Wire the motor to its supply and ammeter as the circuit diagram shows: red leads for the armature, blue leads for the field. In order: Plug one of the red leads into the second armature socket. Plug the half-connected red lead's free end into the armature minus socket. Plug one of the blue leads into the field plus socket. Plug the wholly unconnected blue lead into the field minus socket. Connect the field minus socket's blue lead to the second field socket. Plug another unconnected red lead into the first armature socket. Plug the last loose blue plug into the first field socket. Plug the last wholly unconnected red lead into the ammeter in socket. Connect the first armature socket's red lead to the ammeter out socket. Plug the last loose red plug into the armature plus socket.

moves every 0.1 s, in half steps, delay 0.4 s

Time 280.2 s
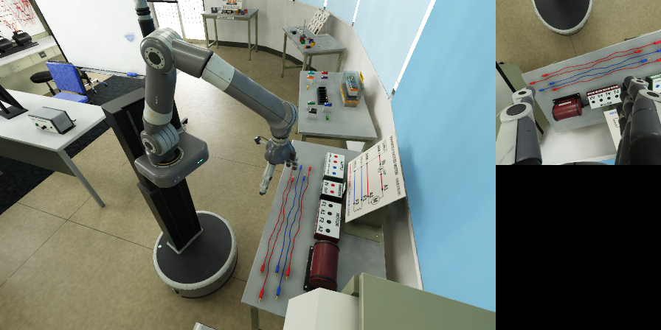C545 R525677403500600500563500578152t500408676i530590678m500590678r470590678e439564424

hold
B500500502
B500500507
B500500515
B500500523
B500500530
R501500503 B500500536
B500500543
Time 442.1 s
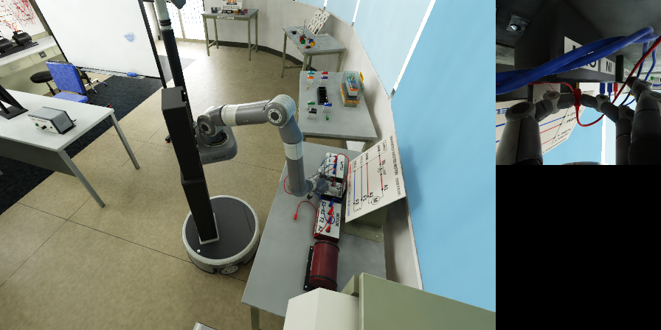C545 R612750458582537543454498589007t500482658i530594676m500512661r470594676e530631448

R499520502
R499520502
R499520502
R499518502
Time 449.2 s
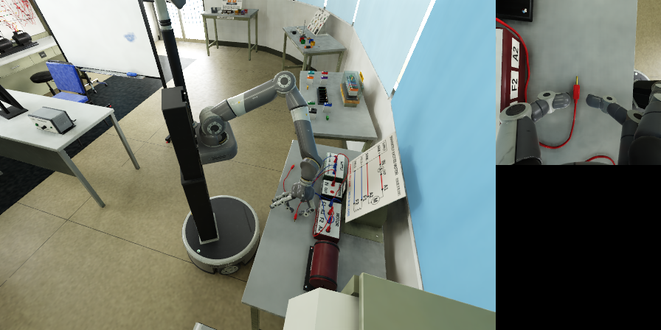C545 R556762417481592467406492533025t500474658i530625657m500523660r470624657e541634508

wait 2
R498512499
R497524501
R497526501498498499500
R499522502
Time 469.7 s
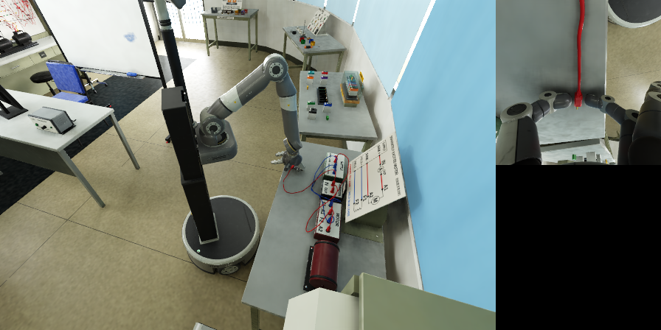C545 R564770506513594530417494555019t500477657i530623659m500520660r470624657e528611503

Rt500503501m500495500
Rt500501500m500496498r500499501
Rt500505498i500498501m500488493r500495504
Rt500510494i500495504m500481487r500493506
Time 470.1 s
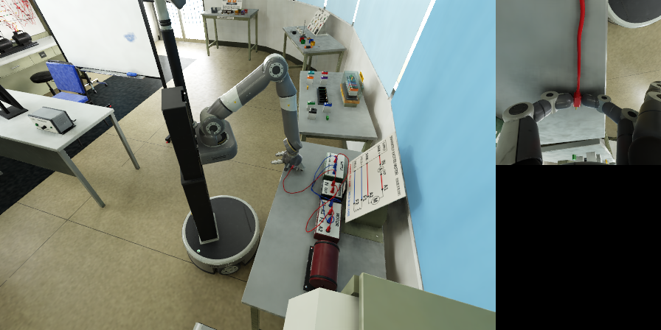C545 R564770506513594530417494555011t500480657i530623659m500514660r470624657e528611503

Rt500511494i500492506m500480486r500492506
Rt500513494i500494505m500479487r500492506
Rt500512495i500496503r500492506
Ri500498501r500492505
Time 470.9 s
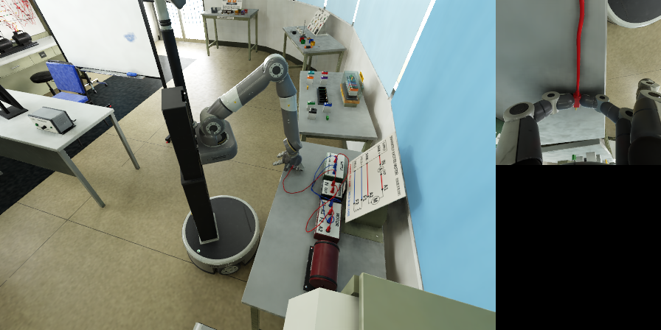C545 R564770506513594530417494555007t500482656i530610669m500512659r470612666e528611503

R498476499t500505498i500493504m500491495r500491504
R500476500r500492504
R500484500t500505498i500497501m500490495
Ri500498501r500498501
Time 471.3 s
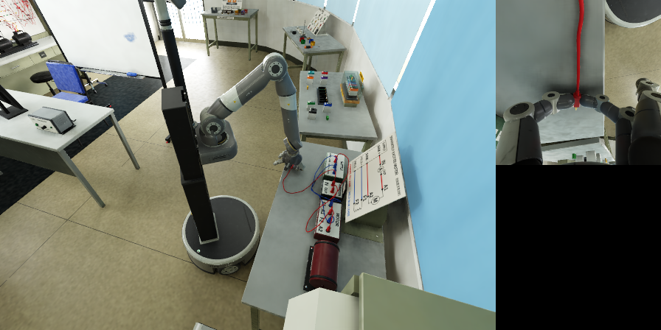C545 R564768506513594530417493555006t500482656i530606671m500512660r470602672e527610503

hold
Ri500497501
R502496501
R508476502
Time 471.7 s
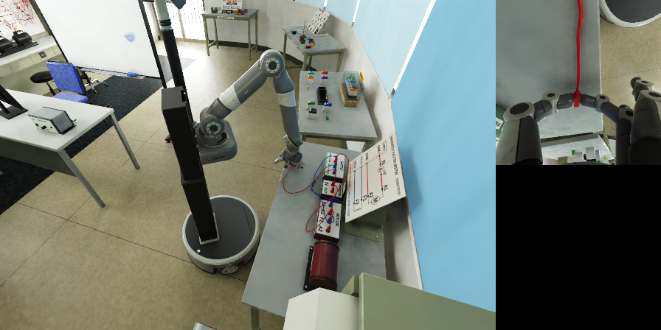C545 R564764506513594531417493555007t500481657i530600674m500512660r470594677e524607504

R515456506497496501500i500498501r500501500
R525450508493486505500
R535452511487478507500t500506498m500489494
R543458513482474509500t500507497m500487492
R545462512479472509500t500509496m500484491
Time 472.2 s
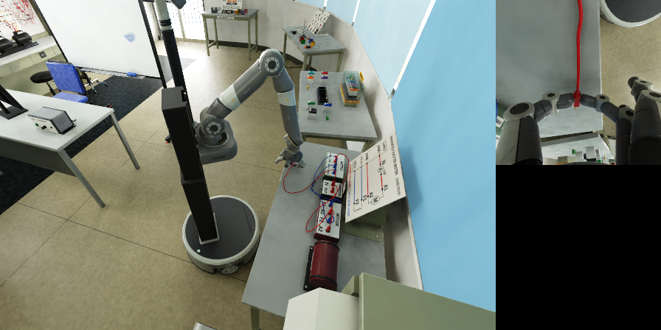C545 R564762506513594531417493555007t500481657i530596676m500512660r470594676e523605504

R550462512477472510500t500510495m500482489
R556462513475472509500t500511494m500481488
R557464516474472507500t500512493m500479486
R559466517474474507500
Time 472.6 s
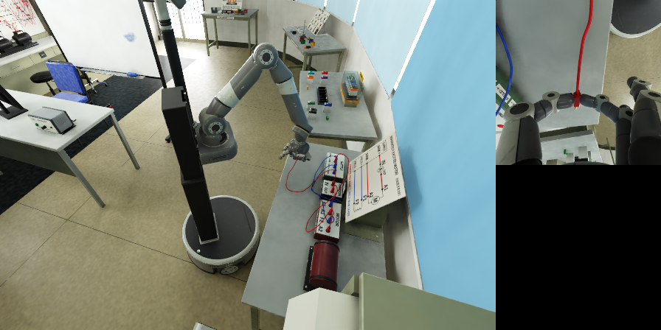C545 R571751508505597524410494543007t500481657i530595676m500512660r470595676e517602513

R559470517472476506500
R557474516469478504500
R553478516468478501500
R551482515468480501500
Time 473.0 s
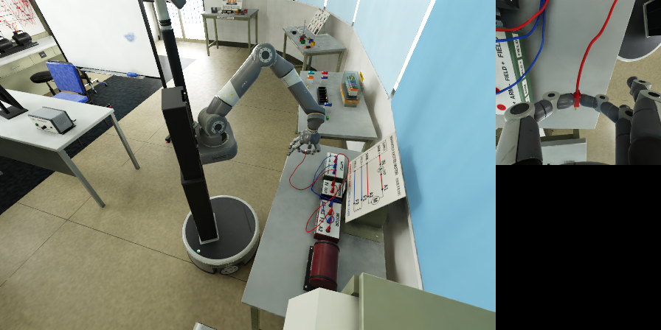C545 R583742511495600506403494524006t500482656i530595677m500512660r470595676e516607526

R550488512466482500500
R550494512465484498500
R547494513465486498500e501574559
R545496510465486498500e500582561
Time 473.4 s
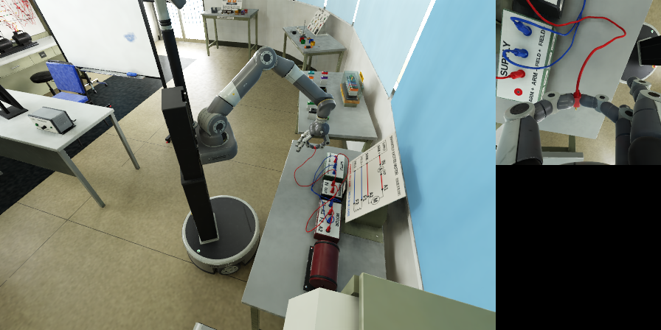C545 R595736514492598482400493507006t500482656i530595677m500512660r470595676e518616538

R544500511464486495500e498590555
R544504511465488493500e498594546
R541506512465488493500e500600538
R540506510463488492500e501596528
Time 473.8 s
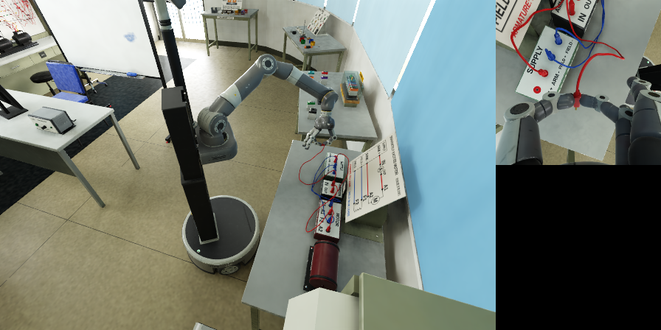C545 R606733516496590457400494497006t500482656i530595677m500512660r470595676e520630549

R536510505463490492500e505590516
R530510502463490492500e503588511
R527514500463490492500
R527516500464492490500e503594495
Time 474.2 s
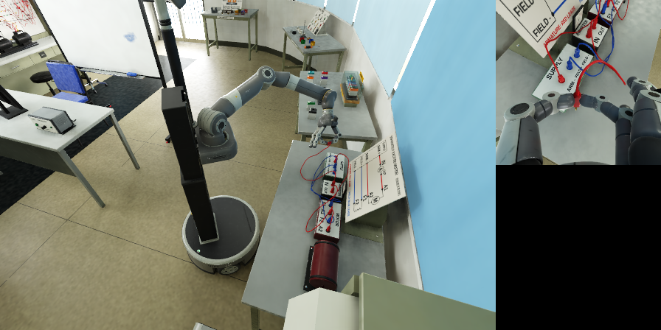C545 R616733518504576435401495489006t500482656i530595677m500512660r470595676e520650559

R531522496465492489500t500511495i500499500m500481489r500499500e513600480
R531536492467492490500t500512494m500479487e524600458
R526544484478494495500t500513494m500478486e528576451
R515544483
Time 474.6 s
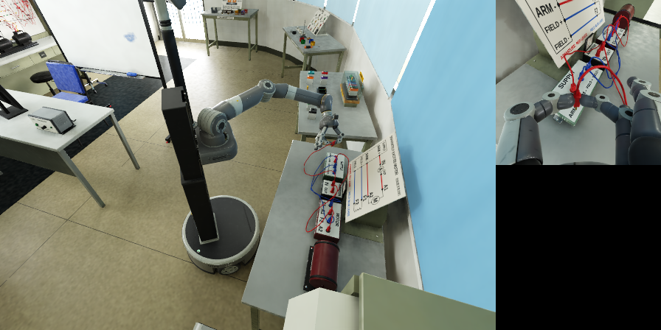C545 R624735519513554417402496483006t500482656i530595677m500512660r470595676e521670561

R508526489t500512495m500479488
R505510496t500508497i500499501m500484492r500499501
Rt500506498i500498501m500488494r500498501
R499502497i500499500r500499500
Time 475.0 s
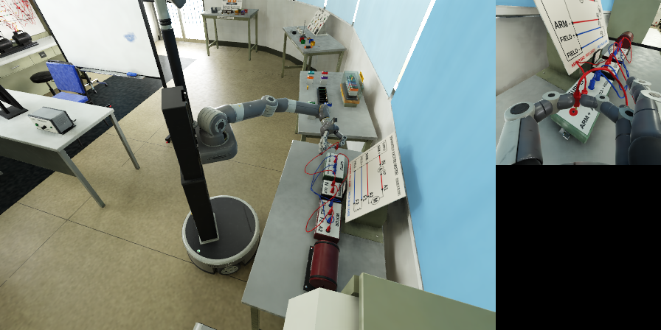C545 R630741518520533408402498478006t500482656i530594677m500512660r470594677e526690553

R499500497
Ri500502499r500502499
hold
R500500500498500499500
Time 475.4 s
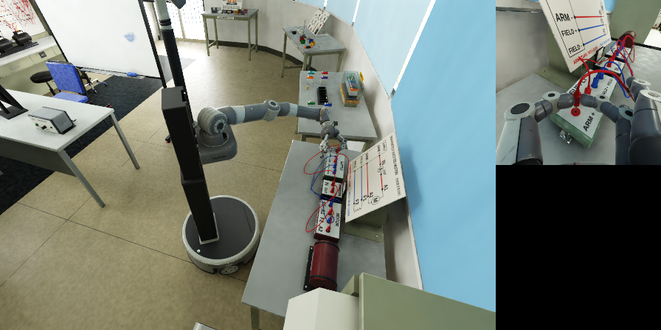C545 R631745516520533408402498478007t500482657i530593677m500512661r470593677e528693549

hold
hold
R500506500
R499512502
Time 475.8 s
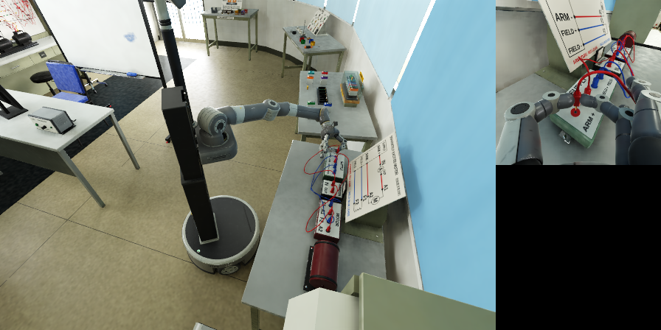C545 R631745516520533408402498478007t500482658i530594677m500512661r470593676e528693549

R500516500
R502514501
R500512500
R501510498
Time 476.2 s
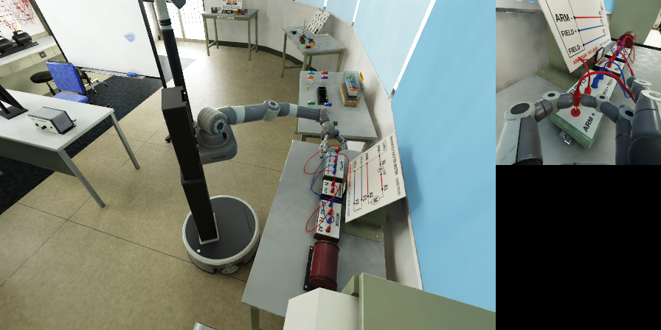C545 R631745516520532407402498478007t500482658i530594676m500512661r470594676e528693549

R501508498
R500508500
hold
R498504499t500508496m500486492r500501500
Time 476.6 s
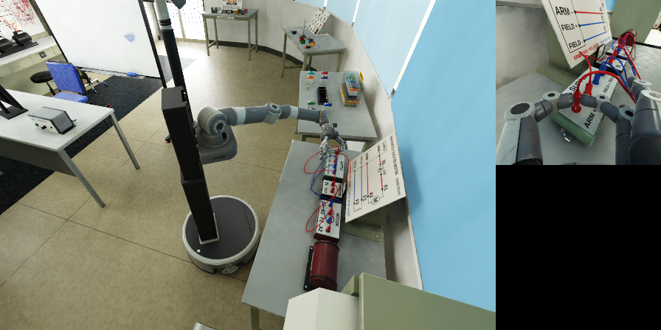C545 R631748516520532407402498478007t500482658i530594676m500512661r470594676e530696545

Rt500510495i500501500m500484490
R499502497t500511494m500481489
Rt500512493m500480487
Rt500513493m500478486
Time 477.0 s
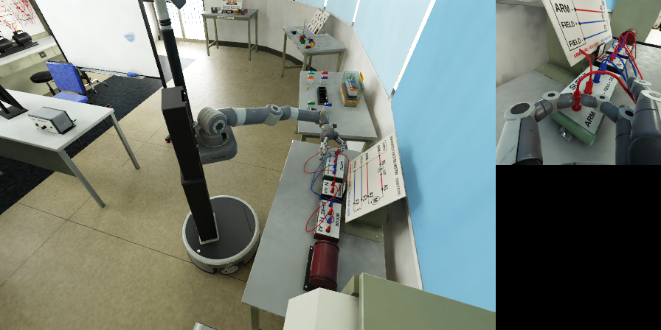C545 R631750516521532407403498478007t500481658i530594676m500512661r470594676e531697543

R501504498t500514492m500477485
R502510501
R502516501
R501520498e516520461
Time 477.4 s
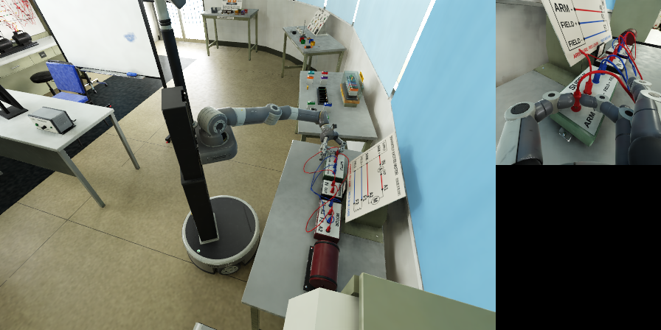C545 R631750516520532407402498478006t500482657i530595676m500512660r470595676e530697544

R500518500e516520461
R498520499e503512486
R498524499502500501500e490504511
R497520501e496506500
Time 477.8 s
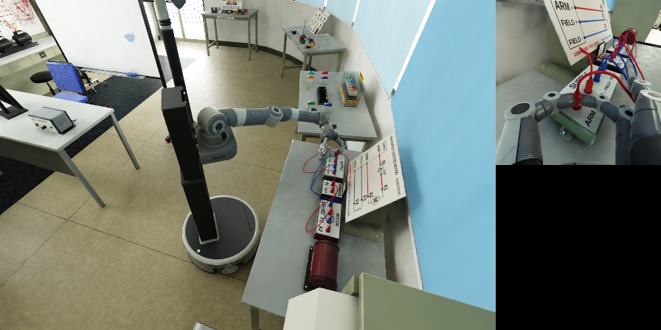C545 R632751516520532407402498478006t500482657i530595676m500512660r470595676e532699540

R497518501e507512479
Re506510480
hold
hold
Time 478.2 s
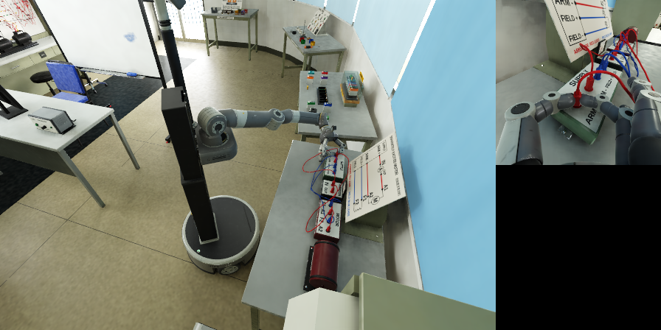C545 R631753516521532408403498478006t500482657i530595676m500512660r470595676e534700537

R498518499502500501500
hold
hold
R498514499e504506488
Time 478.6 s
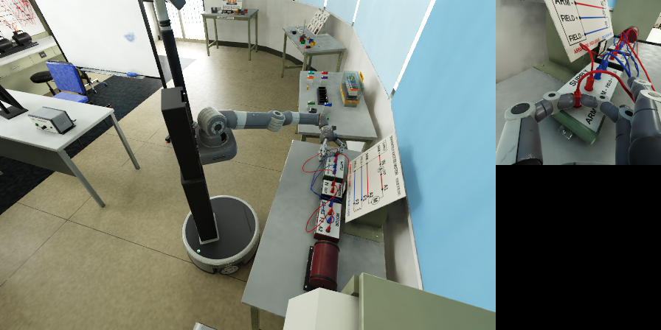C545 R631753516521532408403499478006t500482657i530595676m500512660r470595676e535701534

R500508500e498502504
R499504502e481496540
R500498500e472494558
R500496500e478498543
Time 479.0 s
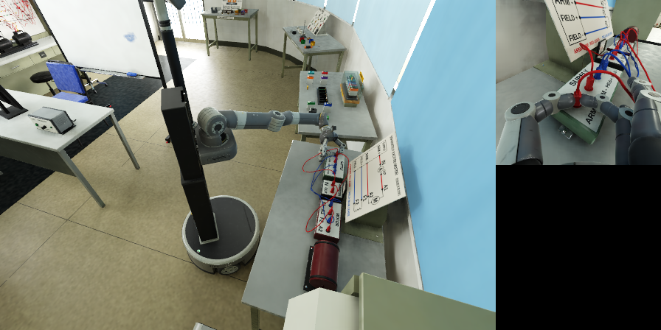C545 R631753516521532408403499478006t500483657i530595676m500512660r470595676e535701534

Re492500516
R500498500498500499500e500500504
Re502500501
Rt500512494i500499500m500478487r500499500
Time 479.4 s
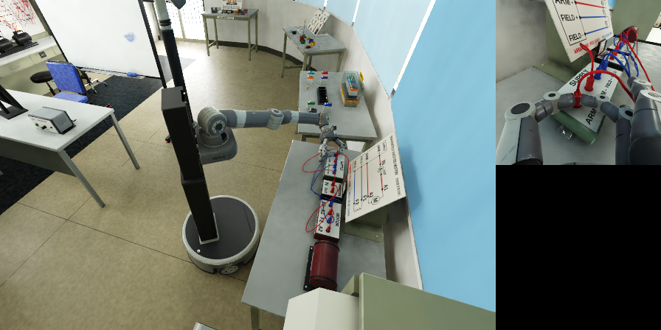C545 R632753516520533408403498478006t500483657i530595676m500512660r470595676e532700539

Rt500513493m500477485
Rm500476485
Rt500512494i500503498m500479487r500503499
Rt500504497i500515492m500491493r500514493
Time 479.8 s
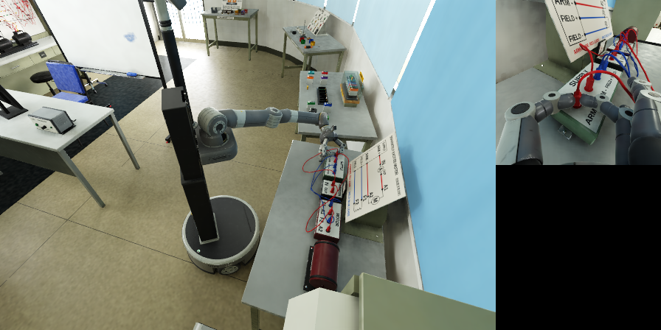C545 R631753516520532408402499478006t500483657i530595676m500512660r470595676e531700541

Rt500495501i500526484m500506498r500519489
Rt500492502i500521487m500511500r500521487
Rt500492502i500514490m500512500r500519487
R498500499t500495500i500509493m500508501
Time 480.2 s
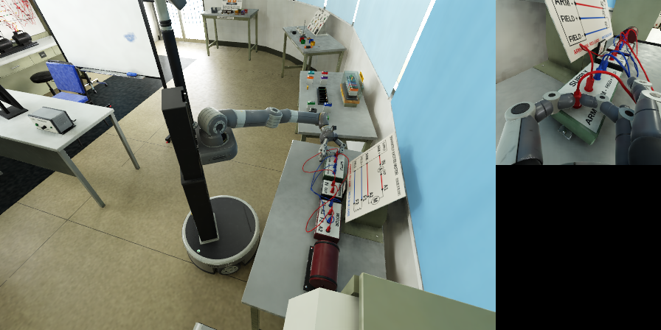C545 R632753516521532408403499478006t500482657i530596676m500512661r470596676e531700541

Rm500502500r500506495
Rt500500499
R500500504
R497498514
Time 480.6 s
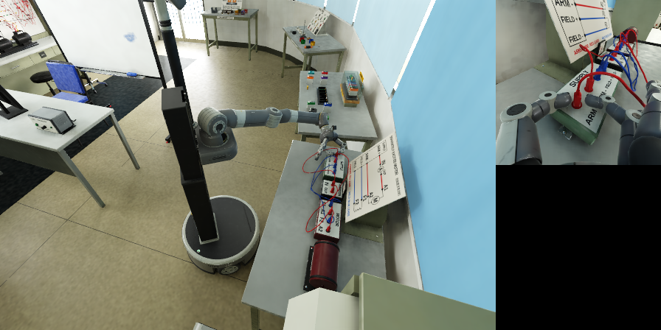C545 R632752516521532408403499478024t500475659i530620661m500523660r470622660e531700541

R496492521
R492488528502500501500e509494487
R493488526e516498470
R497492514501500498500e517500468
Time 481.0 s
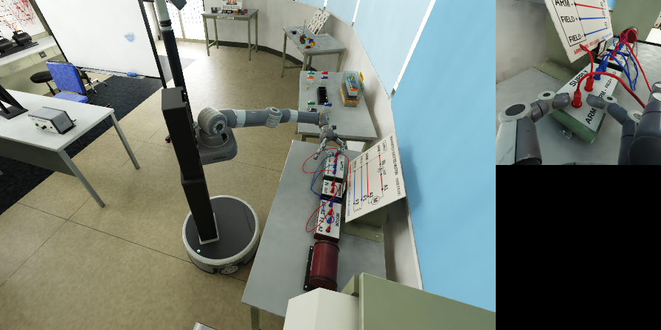C545 R631752517521532408403499478025t500475657i530625657m500523660r470624657e531700542

R498498499e508500484
Re499500497
R497500501
hold
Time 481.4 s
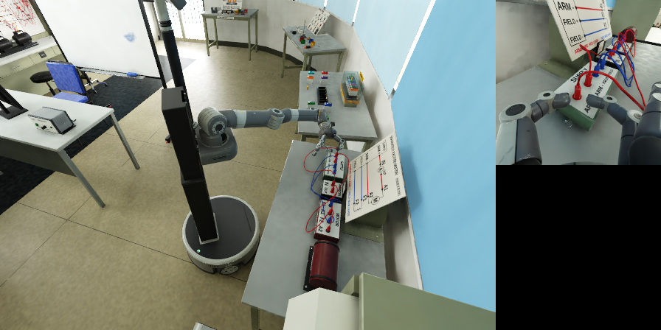C545 R630750523521533408403499477025t500475658i530625657m500523660r470625657e534700537

hold
hold
R501498503m500499500
R497492514504500502500t500501500i500499501m500498499
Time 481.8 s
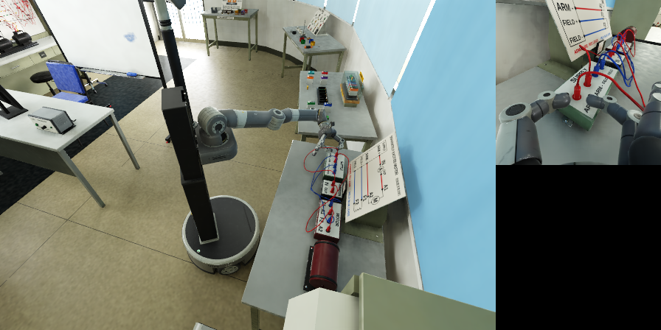C545 R630750522521533408403499477025t500475658i530625657m500523660r470625657e535700536

R496490516t500504498i500496503m500493497r500498502
R499494506t500501500i500499500m500498499r500499500
Rt500504499i500497503m500494498r500497502
Rt500500501i500502498m500500501r500501499
Rt500503499i500496503m500495499r500501499
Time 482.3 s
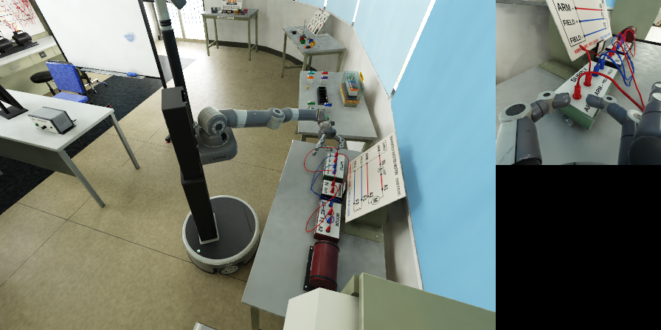C545 R630749524521534408403499477024t500475657i530625657m500523660r470625657e534699537

Rt500500501i500501499m500503502r500508493
Ri500503497r500505496
R499490506506504501500t500499501i500503497r500505496e495488518
R496472516517508502500i500505496e494466529
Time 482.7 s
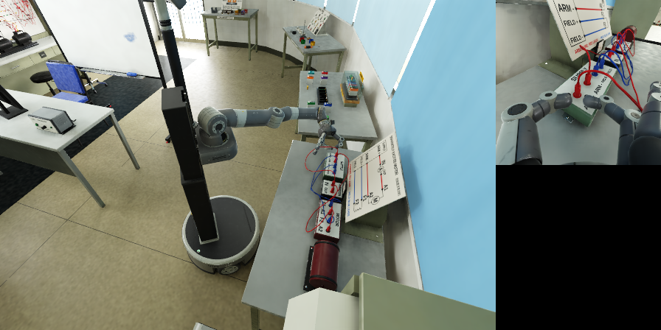C545 R630748525521535409403499477016t500478657i530623658m500517658r470618662e534698538

R495466522523510503500i500508493r500501499e501454521
R498474517525508504500e496454525
R500484509525506504500i500504496r500502498e478452547
R498484508526504502500e468446558
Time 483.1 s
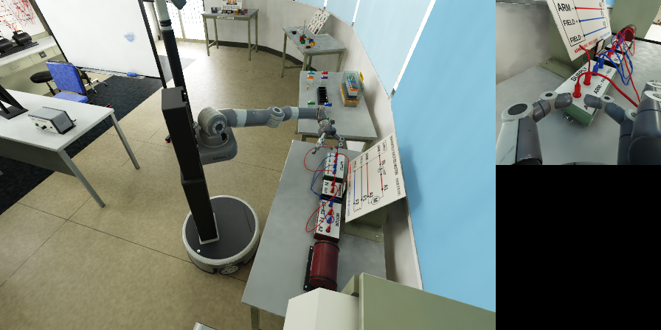C545 R630748525520536409402499479018t500478658i530618663m500520660r470624658e534697540

R495474502523502503500e467446550
R497456489517500502500r500503497
R496460464511500501500
R491480435
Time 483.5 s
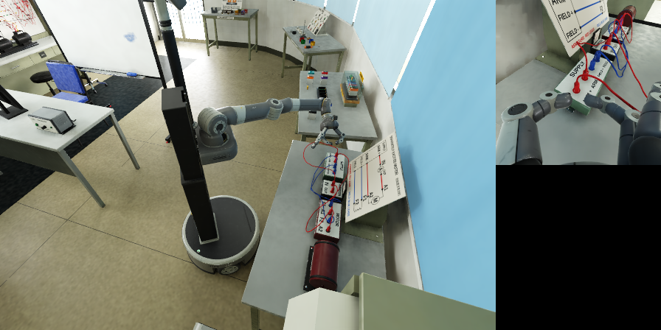C545 R629742529513553416401500484019t500478658i530625657m500520660r470623659e531687547

R492508419
R499534425
R503546438
R503546454
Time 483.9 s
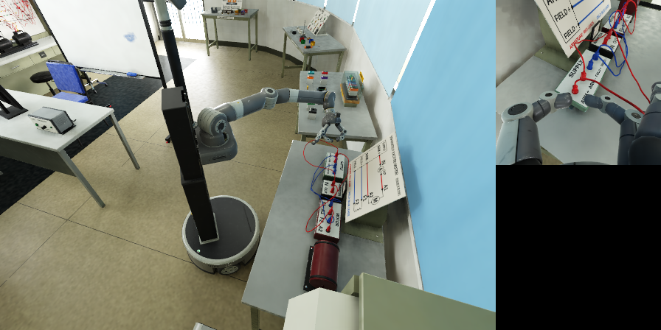C545 R628735526512564424401501485019t500477658i530625657m500520660r470622659e525676557

R502538465
R502530474
R503520481
R501510489
